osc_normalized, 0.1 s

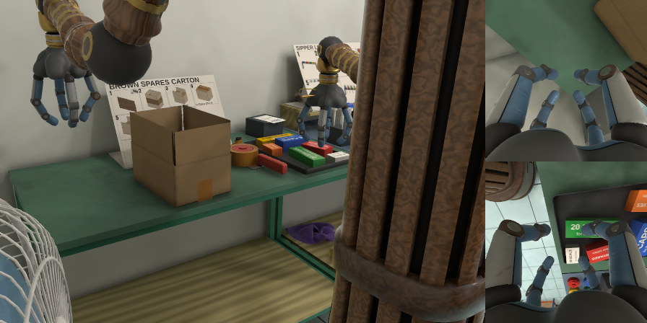R 502 -440 907, 0 0 -100, 54 -84 0, 87, tips 0 -54 179, 53 0 179, 0 53 179, -53 0 179. L 743 292 1034, 7 -2 -100, -9 -100 1, 50, tips 0 35 179, 35 0 179, 0 -35 179, -35 0 179. Base. Camera -371 621 1296, 73 -60 -33, -63 -78 1

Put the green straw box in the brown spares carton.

[-0.004, 0.001, 0.003, 0.000, 0.000, 0.000, 0.10, 0.000, 0.000, 0.000, 0.000, 0.000, 0.000, 0.000, 0.000, 0.000, 0.000, 0.000, 0.000, -0.005, 0.001, 0.003, 0.000, 0.000, 0.000, 0.48, 0.000, 0.000, 0.000, 0.000, 0.000, 0.000, 0.000, 0.000, 0.000, 0.000, 0.000, 0.000, 0.067, -0.005, -0.003]
